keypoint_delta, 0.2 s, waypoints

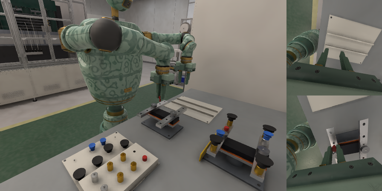R 92 265 639, -1 100 -1, 72 0 -69, 15. L 257 243 831, 0 100 0, 73 0 -69, 37. Base. Camera 393, 1 38 92, 100 -2 0

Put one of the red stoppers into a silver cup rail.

R501506502505501497497501504 L500500499 B500500500
